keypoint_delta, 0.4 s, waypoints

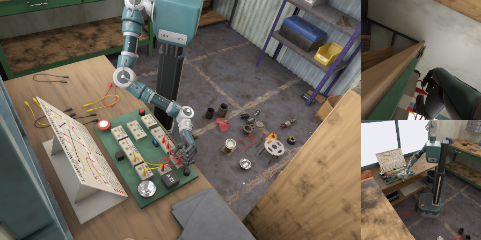R 124 948 615, -56 26 -79, 81 -5 -59, 12, tips 17 28 106, 17 66 107, 7 44 74, -10 41 65, -21 39 60. Base. Camera 1791, 10 74 67, 99 -14 0

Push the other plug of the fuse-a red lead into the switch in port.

R501498502489500508512499492t498490500i499510500m500500499r500500499l500500500
